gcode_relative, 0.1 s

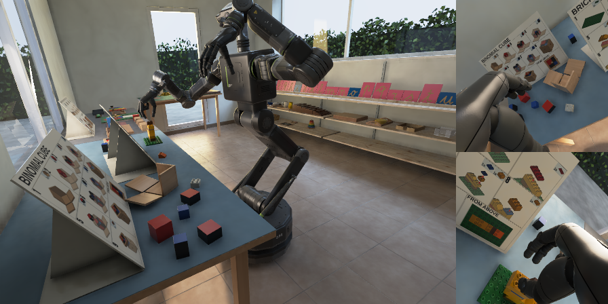R 489 -284 912, 0 0 -100, 100 -5 0, 29, tips 15 26 124, 25 70 126, 6 70 125, -10 40 64, -21 39 57. L 376 341 1127, 0 0 -100, -100 0 0, 96, tips 15 12 123, 21 -106 124, 4 -106 125, -13 -107 122, -28 -104 102. Base. Camera 793 1081 1146, -48 -81 -34, -85 53 -6

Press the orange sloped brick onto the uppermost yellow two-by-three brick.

T1 G91 G1 X3.0 Y22.4 Z-8.0 A-0.1 B0.1 C5.5 S45.6
T1 M100 (little) 0.4 -0.4 2.5
